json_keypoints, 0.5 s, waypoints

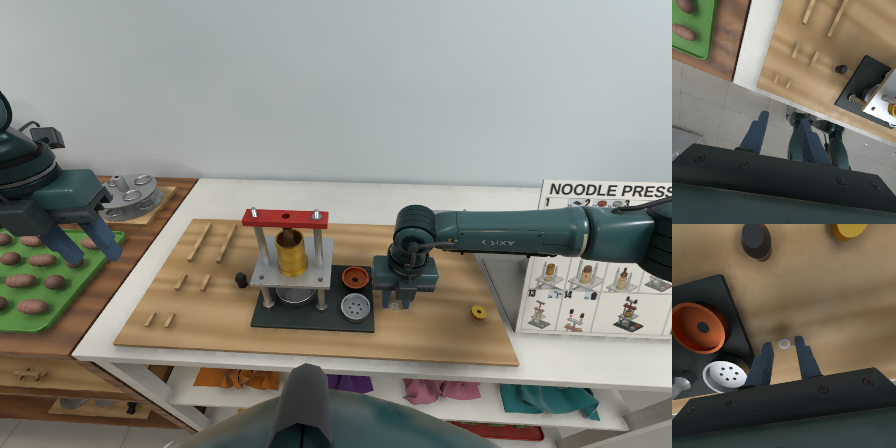R 411 -158 30, 1 0 -100, -13 -99 0, 31. L 401 311 243, 1 0 -100, 3 -100 0, 42. Base. Camera 112 -7 538, 73 -7 -68, -9 -100 0
{"right": {"points": [410.3, -157.8, 150.4, 414.5, -133.1, 30.3, 407.7, -183.1, 30.4]}, "left": {"points": [400.4, 310.2, 362.8, 402.3, 279.7, 242.7, 400.5, 341.6, 242.9]}, "base": [0.0, 0.0, 0.000]}

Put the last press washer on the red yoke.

{"right": {"points": [410.0, -157.8, 143.1, 413.1, -142.0, 23.0, 408.7, -174.2, 23.1]}, "left": {"points": [400.4, 310.3, 362.8, 402.3, 279.8, 242.7, 400.5, 341.6, 242.9]}, "base": [0.1, 0.1, 0.000]}
